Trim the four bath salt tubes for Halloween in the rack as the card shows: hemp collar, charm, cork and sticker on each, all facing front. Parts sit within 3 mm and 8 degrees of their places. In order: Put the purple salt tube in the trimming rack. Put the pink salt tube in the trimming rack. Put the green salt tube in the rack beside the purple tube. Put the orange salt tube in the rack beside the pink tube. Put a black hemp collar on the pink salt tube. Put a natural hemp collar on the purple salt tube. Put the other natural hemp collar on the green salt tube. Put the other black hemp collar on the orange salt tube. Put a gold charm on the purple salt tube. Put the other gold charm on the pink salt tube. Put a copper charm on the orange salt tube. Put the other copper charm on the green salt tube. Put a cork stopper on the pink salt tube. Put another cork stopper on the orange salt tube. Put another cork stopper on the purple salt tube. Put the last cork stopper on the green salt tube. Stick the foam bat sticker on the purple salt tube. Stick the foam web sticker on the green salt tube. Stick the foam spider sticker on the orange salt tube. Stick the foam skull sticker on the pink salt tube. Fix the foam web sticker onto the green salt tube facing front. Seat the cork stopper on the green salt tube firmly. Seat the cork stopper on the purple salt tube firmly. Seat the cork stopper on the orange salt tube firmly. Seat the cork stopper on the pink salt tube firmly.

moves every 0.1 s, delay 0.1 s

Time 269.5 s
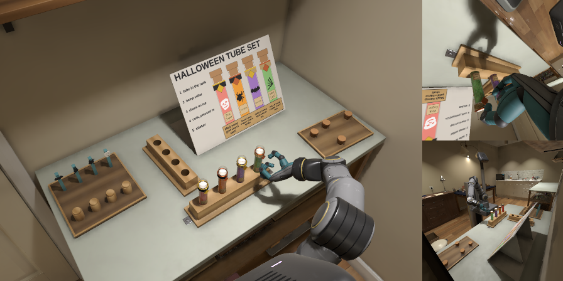C548 R548708417446507584441568456011t515522591i515556591m505536562e565644326

R508500487
hold
hold
hold
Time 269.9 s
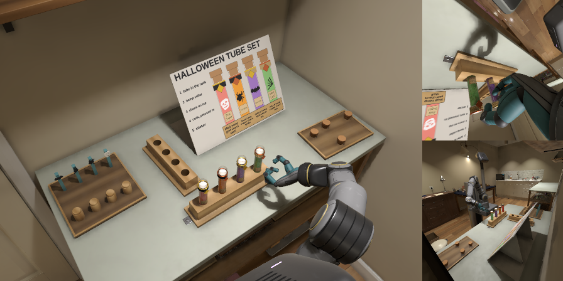C548 R551708413446507584441568456011t515522591i515556591m505536563e564643324

hold
R501493499
R502485497
R503475494501499499500e487492490
R504470494503499498500
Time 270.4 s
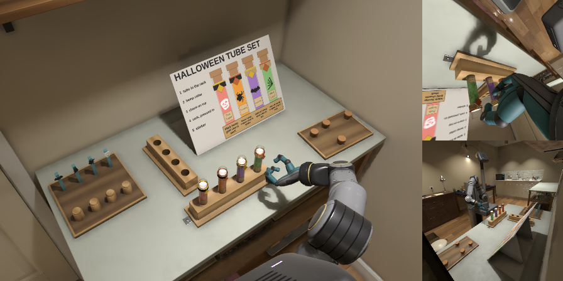C548 R551706413446507584441568456011t515522591i515556591m505536563e563642324

R504468496505497497500
R504469499507495495500
R503477503512491491500
R503485507518488486500
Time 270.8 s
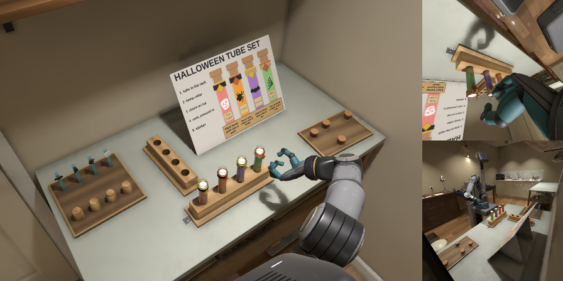C548 R552698411444505583444571457011t515522591i515556591m505536563e558640321

R503492510525483481500
R502494514530479476500
R502495515534476474500
R502494516535474472500
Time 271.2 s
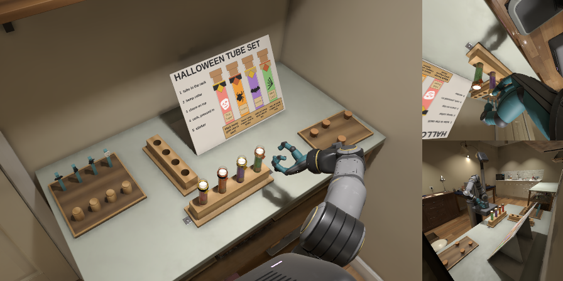C548 R553693414430498572467590471011t515522591i515556591m505536563e559640321

R503494516535473472500e515507506
R502493517535472471500e515508506
R502493517534472472500
R502492516534472472500
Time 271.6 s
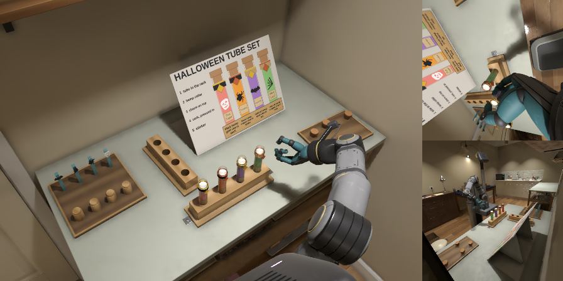C548 R553692417414498551496600497011t515522591i515556591m505536563e563642323

R502492516533471472500
R501491516533471471500
R500491516532470471500
R500491516532470471500
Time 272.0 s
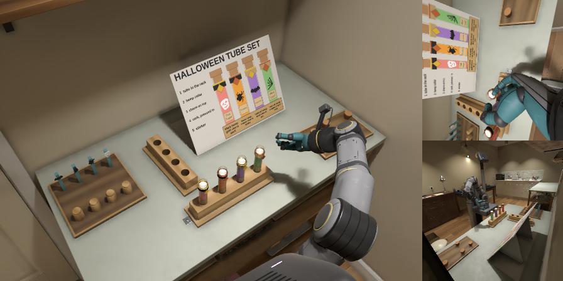C548 R554690421403514521522589539011t515522591i515556591m505536563e566644326

R499492516531469471500
R498491516530469471500
R497490516529468470500e507507511
R497489517529468470500
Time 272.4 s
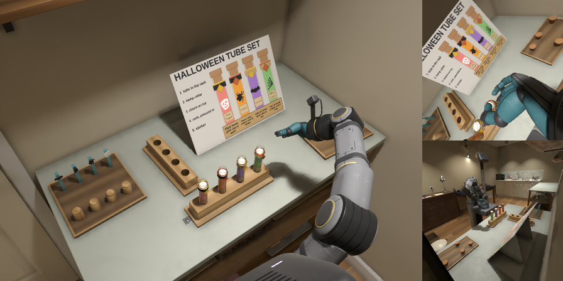C548 R554688425408540499527563573011t515522591i515556591m505536563e568646329

R497489516529468470500
R497490516528468470500
R496490515527467470500
R496491514526468469500
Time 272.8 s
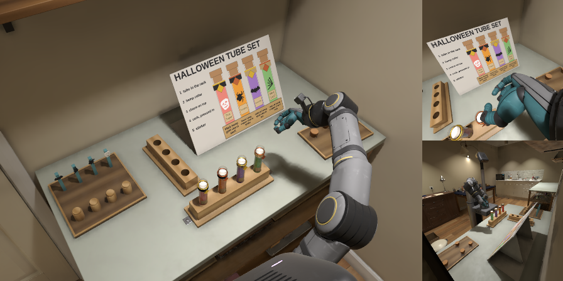C548 R553686430428568487513531594011t515522591i515556591m505536563e570648333

R496492512524470472500
R496493510521474475500
R496494508516479480500
R497495506512484484500
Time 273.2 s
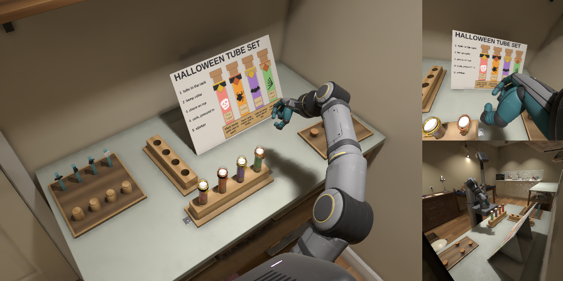C548 R553684433455589489488506599011t515522591i515556591m505536563e569649335

R498497504507490490500
hold
hold
hold
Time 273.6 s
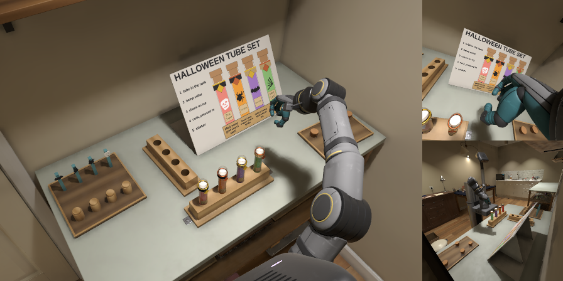C548 R553683434466594492477500597011t515522591i515556591m505536563e568649336

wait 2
Re495498500
Re488494501
Re482492502
Re480491502
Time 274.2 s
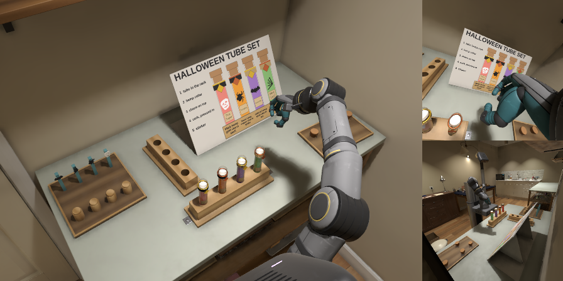C548 R553683434466594492477500597011t515522591i515556591m505536563e567648336

Re479492503
Re480493503
hold
hold
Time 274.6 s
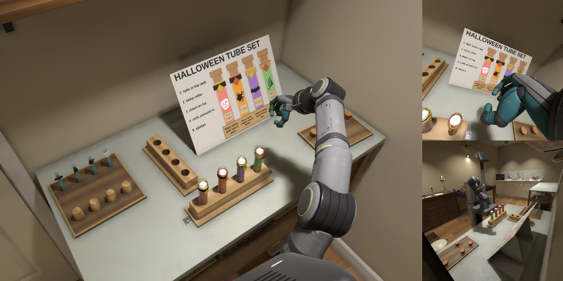C548 R553683434466594492477500597011t515522591i515556591m505536563e561646337

hold
hold
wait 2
Rt500499502i499502504
Rt500492509i498511511
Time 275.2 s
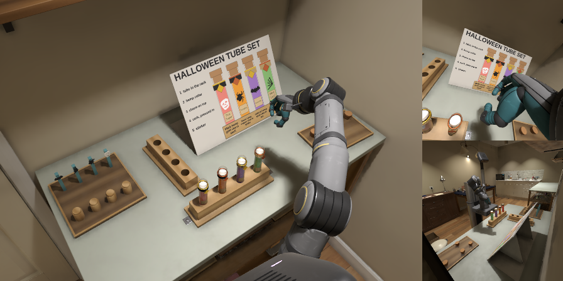C548 R553683434466594492477500597011t515522591i515556591m505536563e559645337

Rt501480513i498523513
Rt501472511i499527509
Rt499476505i500522502
Rt498485500
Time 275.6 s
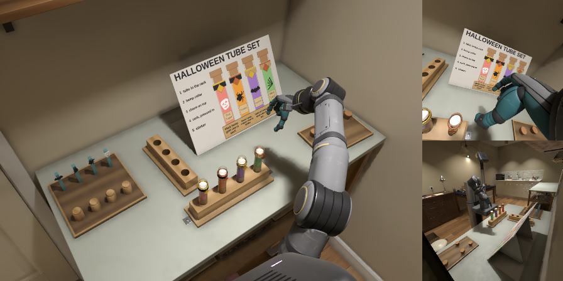C548 R553683434466594492477500597046t515500605i512582605m505536563e559645337

Rt498493498
hold
hold
B500494500
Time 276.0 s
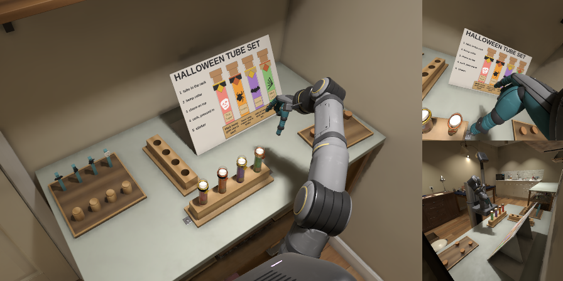C548 R553683434466594492477500597060t513490603i513589604m505536563e559645337

B500482500
B501467500
B501453500
B501443500
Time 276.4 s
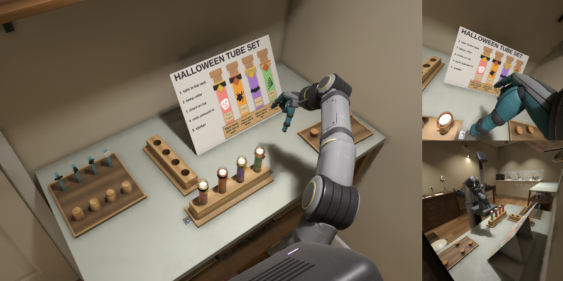C548 R560683439467594492477500597060t513490603i513589604m505536563e564645341

B501436501
B501435501
B501438501
B500447500
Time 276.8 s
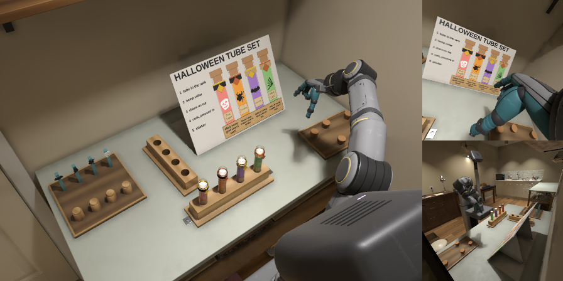C548 R577683452466594492477500597060t513490603i513589604m505536563e583645355

B500458500
B500473500
B501488500
hold
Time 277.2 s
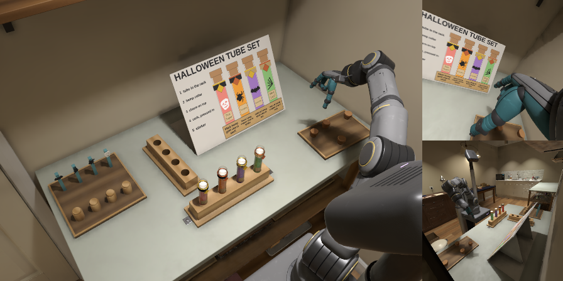C548 R592683463466594492477500597060t513490603i513589604m505536563e598645365

hold
hold
hold
hold
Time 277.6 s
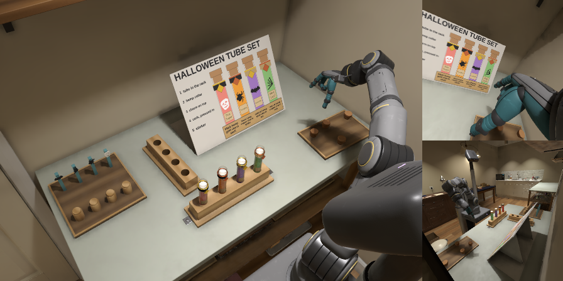C548 R592683463466594492477500597060t513490603i513589604m505536563e598645366

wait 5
R501504502500507501500t499509502i500498501
R501509504500516501500t499514502i500492502
R503518506500526502500t499517501i500489501
R504525506500534503500t500513500i500489501
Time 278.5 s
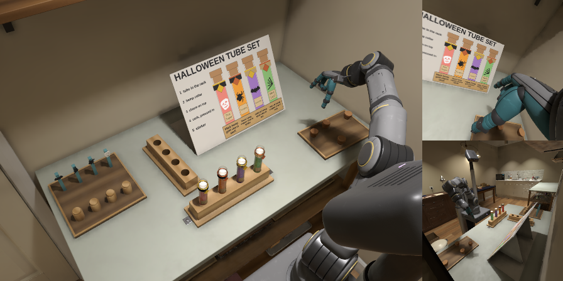C548 R592684463465594494482500598053t513496604i513587605m505536563e597645365

R505531507500539504500t500510500i500489500
R506534507501541504500i500489500
R506535507501542504500t500507500i500497500m500500499
R505536508502543503500t500501500
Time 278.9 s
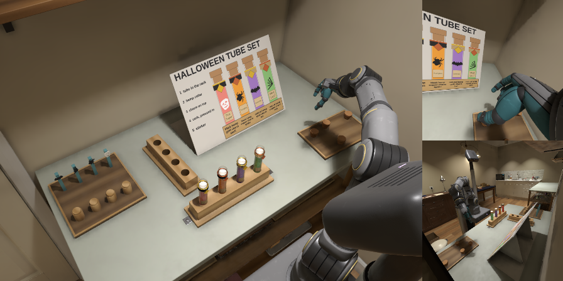C548 R593692466462592507519501598032t512510605i513572606m505536563e591641361

R504536508502543503500t500498500i500500499
R503536508503543502500t500501500i500494500m500500499
R502535507503542503500m500500498
R502535507504542502500t501500500i500499500m500500501
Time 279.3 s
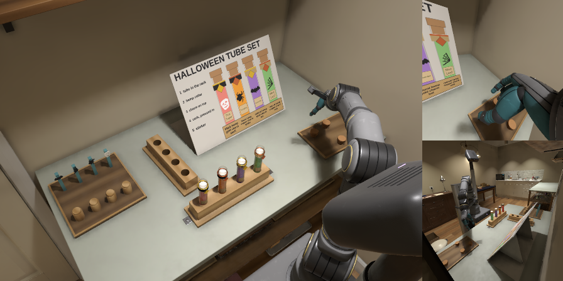C548 R595704468466591524559501580030t512511605i513570605m505536562e585640361

R503535506504542502500i500501500
R505536506504543501500t500498500i500501500
R506535505505542500500
R507532504505541499500e473518531
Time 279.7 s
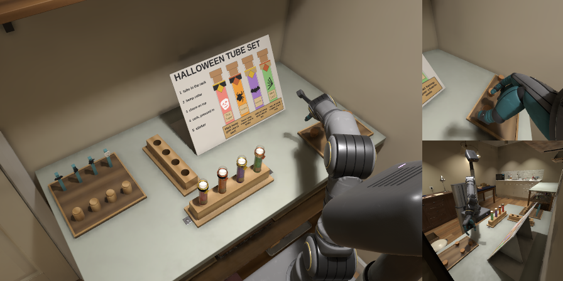C548 R596715470476589539588502548028t513511605i513568605m505536562e577642366

R505527503504536498500
R504522502503529498500
R502515501502519499500
hold
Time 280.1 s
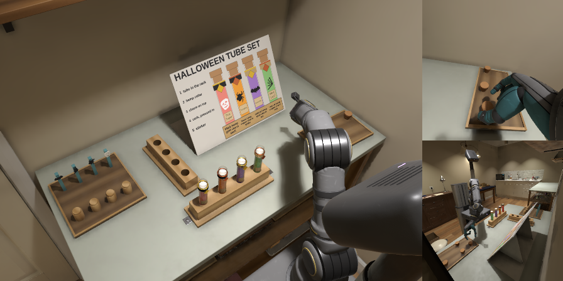C548 R598724472494587549599501511028t513511605i513567605m505536563e570647375

hold
hold
hold
hold
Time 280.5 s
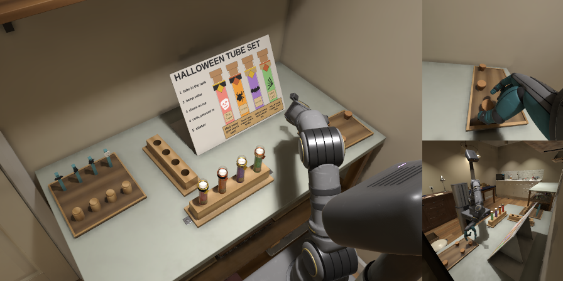C548 R599726472499587550600500502028t513511605i513567605m505536563e568649377

R504506501
R508512501
R510517500
R509519500500501499500
R506519500
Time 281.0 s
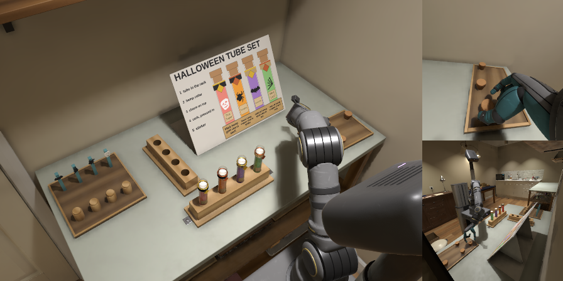C548 R601729472499587550600500502028t513511605i513567605m505536563e568650379

R503519500
R501514500500500500500
hold
hold
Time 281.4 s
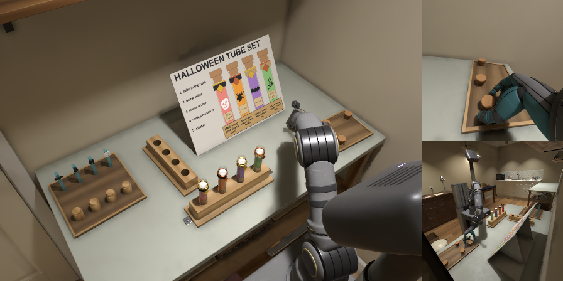C548 R602734472500587550600500501028t513511605i513567605m505536563e567652381

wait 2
Rt500503500i500497500
Rt500505500i500495500
Rt500505500i500495500
Rt500505500i500495500
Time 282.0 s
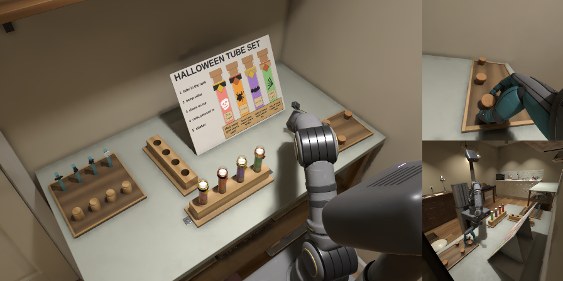C548 R602735472499587550600500502026t513513605i513565605m505536563e567652381

Rt500505500i500495500
Ri500495500
Rt500505500i500494500
Rt500505500i500494500
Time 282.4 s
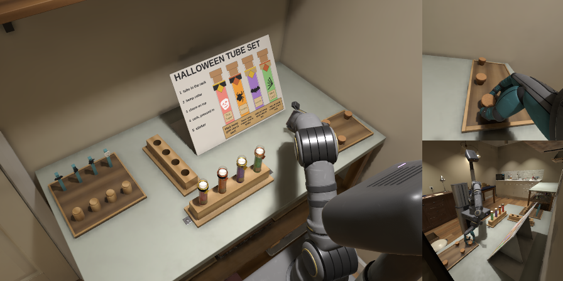C548 R602735472499587550600500502017t513518605i513559605m505536563e567652381

R500498500t500501500i500498500
R500490500t500507498i501493498m500500499
R499479500t501514496i502486495m500500497
R495469497500498500500t502519494i503482494
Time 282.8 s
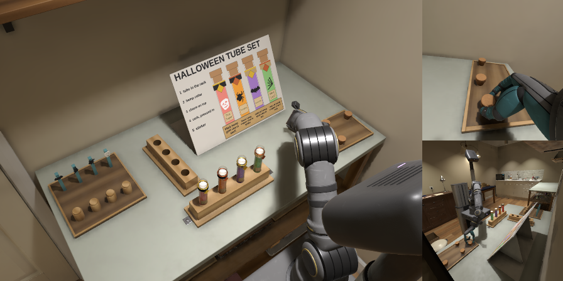C548 R602734472499587550600500502014t513520605i513557605m505536562e567652381

R489463492500496500500m500500497
R477460482500492500500m500500497
R466459472500490500500
R456460464500488500500m500500497
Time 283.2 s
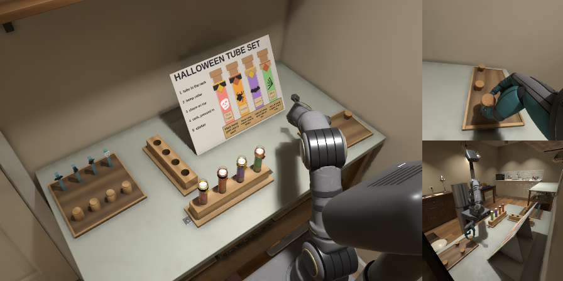C548 R598723469497586550600500506013t513521604i514556605m505536558e568647375

R451463458500487500500
R448466456499486500500
R446468454499486500500m500500498
R444468453499486500500
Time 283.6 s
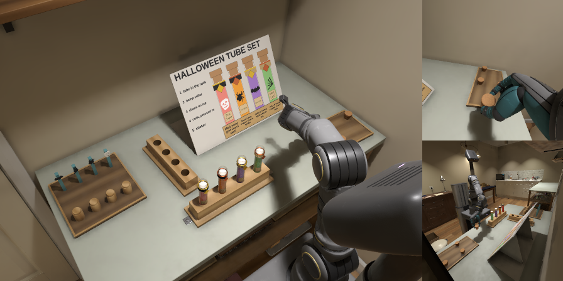C548 R583712457490586550598500520013t513521604i514556605m506536556e571639359

R444468453499486500500
R444469453499486500500m500501498
R444470454499486500500
R443473454499486500500
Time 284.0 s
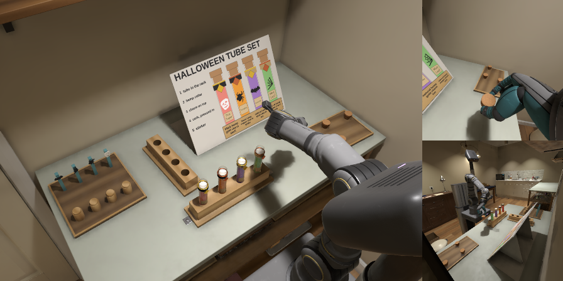C548 R567702442484586548594499534013t513521604i514556605m506537554e577636343

R442474455499486500500
R442476455499486500500
R442476455499486500500
R443477455499486500500
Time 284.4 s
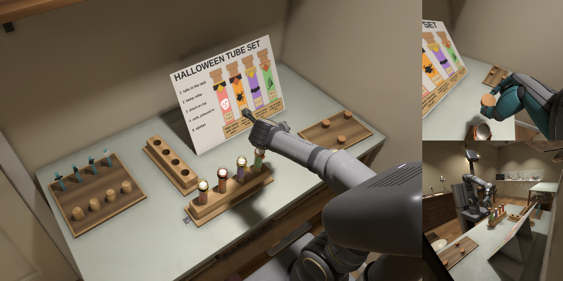C548 R551695430478587545589499545013t513521604i514556605m506538553e583636333

R443478455499486501500
R442482455499486501500
R440487454500486501500
R439492452500486500500
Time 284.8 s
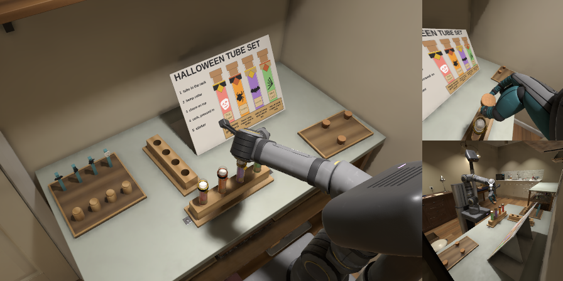C548 R532688415471587541581500559013t513521604i514556605m506538553e586637330

R438497450500486500500
R440503452499486500500
R444510456499487500500
R455519466499488500500
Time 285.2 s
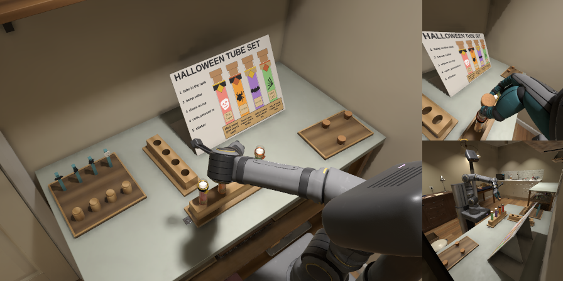C548 R516686401466586537573499569013t513521604i514556605m506538553e584637331

R468525477499491500500
R482521488
R492513495499497501500
hold
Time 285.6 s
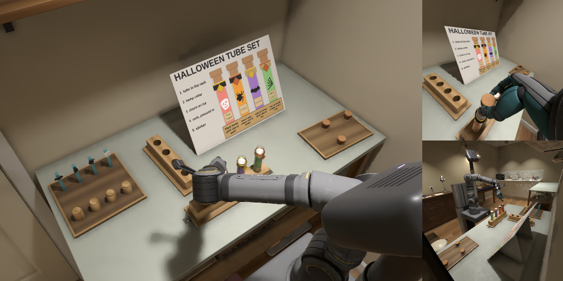C548 R504693392463587533565499576013t513521604i514556605m506538553e579636334

hold
R500500501500499500500
R500500501
R500501501
R500503501501500501500
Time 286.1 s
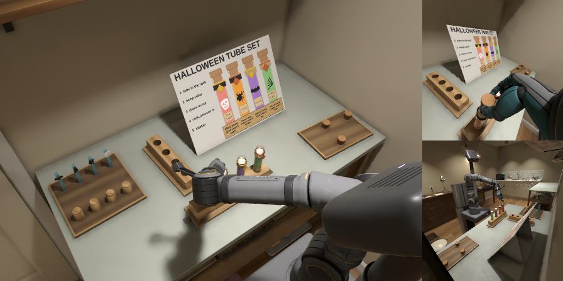C548 R503694392462587532564500577013t513521604i514556605m506538553e579636334

R499506501501500502500
R499508501t503517495
R499508501501500502500
R499508501
